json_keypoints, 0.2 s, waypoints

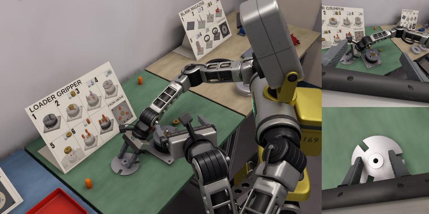R 568 42 26, 43 43 -79, 71 -71 0, 54. L 342 223 424, 37 -88 -30, -92 -40 5, 110. Base. Camera 306 822 990, 11 -76 -64, -99 -13 -1
{"right": {"points": [516.6, -9.7, 121.6, 542.2, 67.8, 26.3, 594.2, 15.5, 26.2]}, "left": {"points": [297.8, 328.9, 459.5, 282.4, 197.3, 426.9, 401.4, 249.2, 420.3]}, "base": [0.0, 0.0, 0.000]}

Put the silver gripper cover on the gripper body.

{"right": {"points": [516.7, -9.7, 121.9, 555.6, 54.3, 26.5, 580.9, 28.9, 26.5]}, "left": {"points": [297.9, 328.9, 459.5, 282.4, 197.3, 426.9, 401.4, 249.2, 420.2]}}
